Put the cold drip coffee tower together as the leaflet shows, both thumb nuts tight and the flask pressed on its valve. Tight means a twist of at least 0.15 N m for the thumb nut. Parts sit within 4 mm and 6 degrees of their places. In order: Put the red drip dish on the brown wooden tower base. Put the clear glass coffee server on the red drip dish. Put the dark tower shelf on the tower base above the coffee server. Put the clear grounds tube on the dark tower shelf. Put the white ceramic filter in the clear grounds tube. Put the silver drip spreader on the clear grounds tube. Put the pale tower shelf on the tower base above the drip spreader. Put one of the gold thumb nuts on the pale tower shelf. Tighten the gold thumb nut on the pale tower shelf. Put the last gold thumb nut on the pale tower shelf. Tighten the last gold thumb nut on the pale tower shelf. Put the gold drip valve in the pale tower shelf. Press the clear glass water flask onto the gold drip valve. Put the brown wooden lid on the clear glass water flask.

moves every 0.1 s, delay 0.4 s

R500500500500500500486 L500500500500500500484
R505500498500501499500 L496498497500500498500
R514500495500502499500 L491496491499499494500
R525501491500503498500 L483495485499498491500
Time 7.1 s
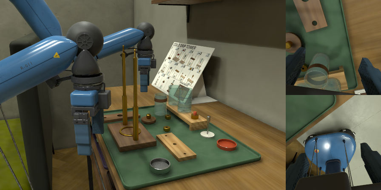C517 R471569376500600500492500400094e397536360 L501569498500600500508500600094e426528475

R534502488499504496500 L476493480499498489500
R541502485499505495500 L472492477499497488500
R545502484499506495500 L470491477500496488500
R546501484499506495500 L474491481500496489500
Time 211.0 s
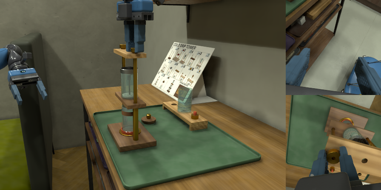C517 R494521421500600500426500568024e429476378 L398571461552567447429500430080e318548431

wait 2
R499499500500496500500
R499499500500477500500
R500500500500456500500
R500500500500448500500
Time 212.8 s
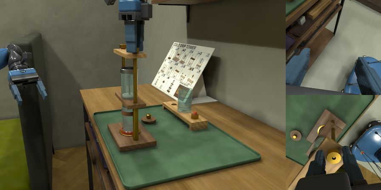C517 R494521421500600500492500400033e429476378 L398571461552567447429500430080e318548431

R500499499500447500500
R500499500500446500500
R499500501500446500500
R499499500500446500500
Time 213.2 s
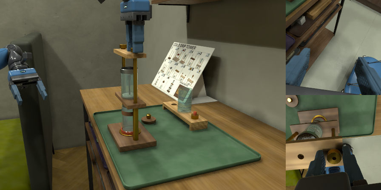C517 R494522421500600500560500420033e429477378 L398571461552567447429500430080e318548431

R500499500500446500500
R500499500500447500500
R500500500500446500500
R500500500500446500500
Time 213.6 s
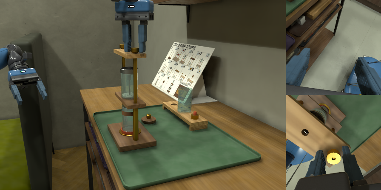C517 R494521421500600500600500501033e429477378 L398571461552567447429500430080e318548431

R500500500500446500500
R499500500500446500500
R499500500500447500500
R500500499500446500500
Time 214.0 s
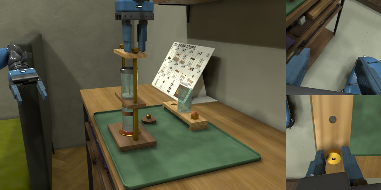C517 R494521422500600500566500575033e429476378 L398571461552567447429500430080e318548431

R500499499500450500500
R500499500500469500500
hold
hold
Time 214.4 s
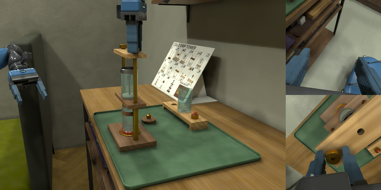C517 R494522421500600500500500600033e429476378 L398571461552567447429500430080e318548431

R500500500500500500467
hold
hold
hold
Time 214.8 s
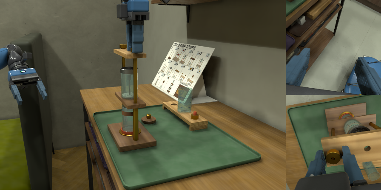C517 R494521421500600500463500593033e429476378 L398571461552567447429500430080e318548431

hold
hold
R499499500500504500500
R499499500500523500500
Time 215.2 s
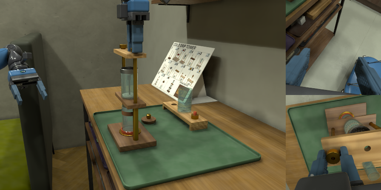C517 R494521421500600500462500593024e429476378 L398571461552567447429500430080e318548431

R499499500500544500500
R499499500500553499500
R499499500500554499500
R499499501500554500500
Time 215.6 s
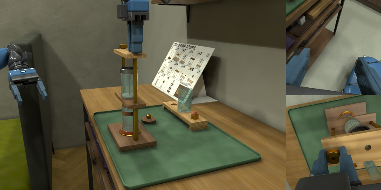C517 R494521421500600500487500599023e429476378 L398571461552567447429500430080e318548431

R499499501500554500500
R499499500500553500500
R500499500500553500500
R500499500500554500500
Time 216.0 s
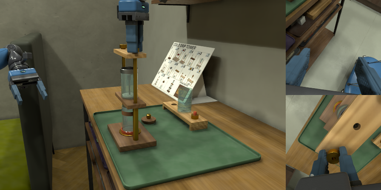C517 R494522421500600499565500576023e429477378 L398571461552567447429500430080e318548431

R499499501500555500500
R500499501500554500500
R500500500500493500500
hold
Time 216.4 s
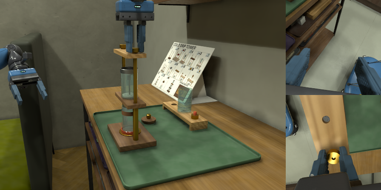C517 R494522421500600499600500504023e429476378 L398571461552567447429500430080e318548431

hold
hold
hold
R500500500500506500500
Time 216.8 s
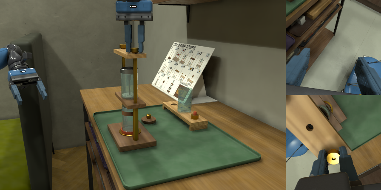C517 R494522421500600499600500498023e429476378 L398571461552567447429500430080e318548431

R500500500500513500500
R500500500500517500500
R500500500500494500500
hold
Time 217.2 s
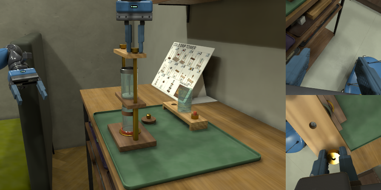C517 R494522421500600499600500497023e429476378 L398571461552567447429500430080e318548431

hold
hold
hold
R500500499500499500515
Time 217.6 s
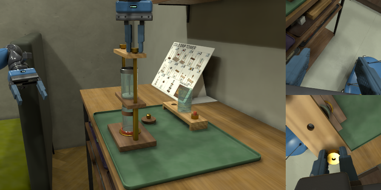C517 R494522421500600499600500495023e429476378 L398571461552567447429500430080e318548431

R500500500500499500514
hold
hold
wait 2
R499494499
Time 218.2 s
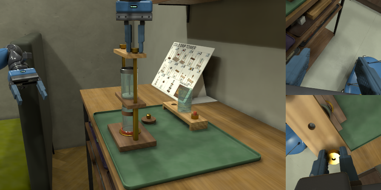C517 R494522421500600499600500496037e429476378 L398571461552567447429500430080e318548431

R499485499
R502478497501501500500
R505474494502502500500
R510480488503503500518
R515494481503505500500
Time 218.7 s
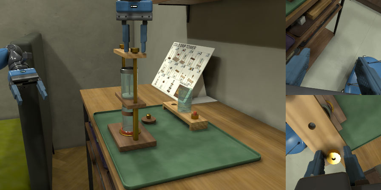C517 R494519421500600499600500496037e429475378 L398571461552567447429500430080e318548431

R520509474504507500500
R522520469504508499500
R522527466504510499500
R521530467504512499500
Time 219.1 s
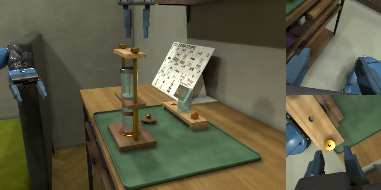C517 R499511416500600503600500491044e432472374 L398571461552567447429500430080e318548431

R519532468504515499500
R516533468504519498500
R512531470504522497500
R507527474504525497500
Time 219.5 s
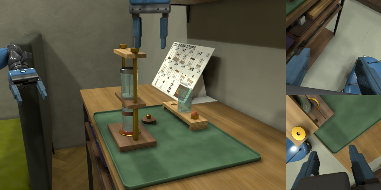C517 R509522402502600510597501476055e436479364 L398571461552567447429500430080e318548431

R503523478504526497500
R501520482503526497500
R498518484502526498500
R496516486501526498500
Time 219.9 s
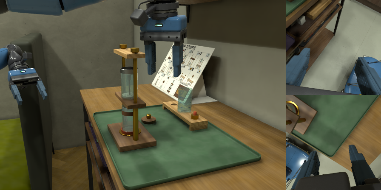C517 R514536389509599514583500445055e434492355 L398571461552567447429500430080e318548431

R494515488501526498500
R492514490501526499500
R490513490500526500500
R487513491499526501500
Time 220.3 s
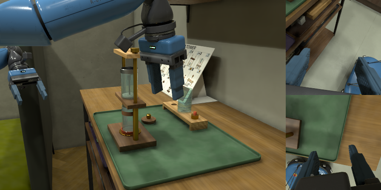C517 R514545381518598512555500416055e429505351 L398571461552567447429500430080e318548431

R485514493499526502500
R482516495500526504500
R479517497501525507500
R477518499501524509500
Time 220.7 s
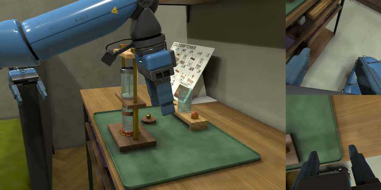C517 R509551377522597504517500401055e423513350 L398571461552567447429500430080e318548431

R474521501502523512500
R472522503505521514500
R471522506507519516500
R470523509509517518500
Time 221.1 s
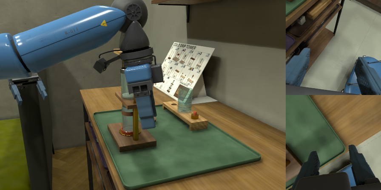C517 R502557375515599498482501402055e419517351 L398571461552567447429500430080e318548431

R470523511511515519500
R469523512513513519500
R472520511513511517500
R477517510511509513500
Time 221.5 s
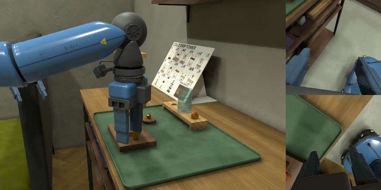C517 R488569378489599507450500414055e419518349 L398571461552567447429500430080e318548431

R485510507508506509500
R493504503
hold
hold
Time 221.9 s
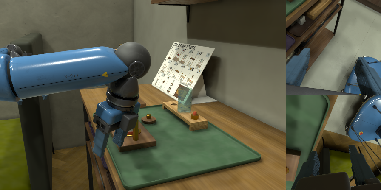C517 R477577382468591525436499423055e418520345 L398571461552567447429500430080e318548431

hold
B501500500
B503501500
B507502500
